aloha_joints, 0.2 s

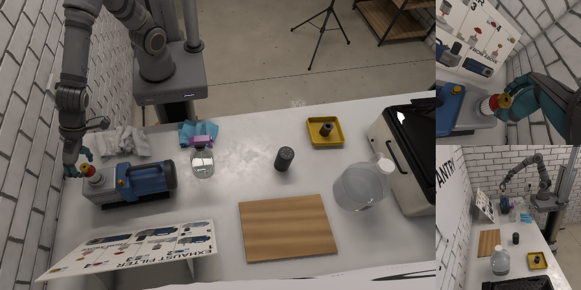R joints 52 18 27 110 -29 19 25, 490 -214 230, -1 -1 -100, 87 -49 -1, 38, tips 13 14 104, 18 65 105, 4 64 105. Torso joints 594. Base. Camera 882 142 923, -51 6 -86, 14 99 -2
[0.901, 0.318, 0.475, 1.920, -0.511, 0.333, 0.442, 0.47, 0.013, 0.014, 0.104, 0.018, 0.065, 0.105, 0.004, 0.064, 0.105, 0.594, 0.000, 0.000, 0.000]

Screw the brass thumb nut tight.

[1.389, 0.525, 0.964, 1.844, -0.320, 0.409, -0.260, 0.47, 0.013, 0.014, 0.104, 0.018, 0.065, 0.105, 0.004, 0.064, 0.105, 0.594, 0.000, 0.000, 0.000]
